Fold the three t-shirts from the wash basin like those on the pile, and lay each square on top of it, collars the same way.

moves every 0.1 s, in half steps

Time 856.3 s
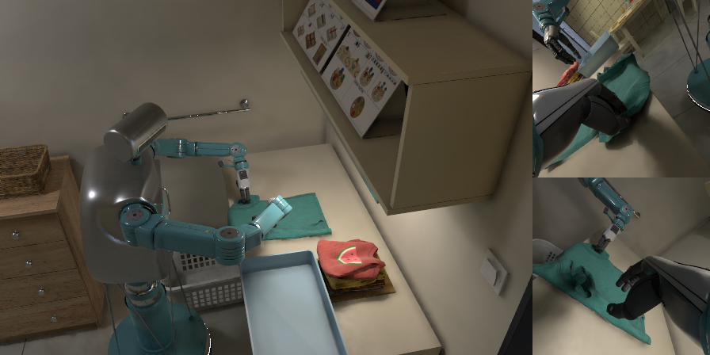C537 R499813599499598518497482598037t515521624i521574626m504573626e465756508 L466842665503599490473511596001t516459622i520444624m504443624e392798706

R523496487
R514498492
hold
R502500499
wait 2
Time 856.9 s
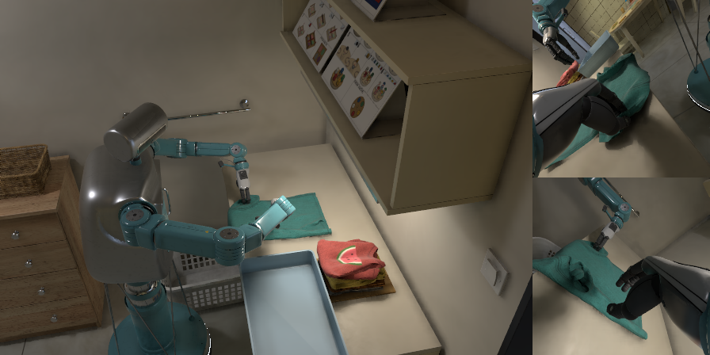C537 R501812598500598518497482598037t515521624i521574626m504573626e465757508 L466842665503599490473511596001t516459622i520444624m504443624e392798706

hold
R494508507500498500500
R487516512498498501500
R482520514498496501500e502496510
R479520513497496499500
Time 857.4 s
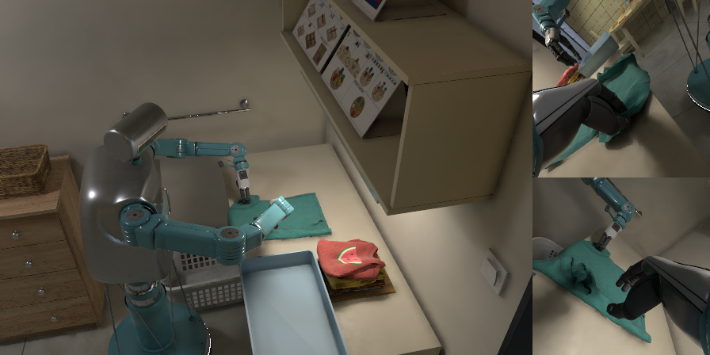C537 R500814599499599517496483598037t515521624i521574626m504573626e466757510 L466842665503599490473511596001t516459622i520444624m504443624e392798706

R479520513
R481522512498498501500
R484520513498498501500
R483520516497496499500
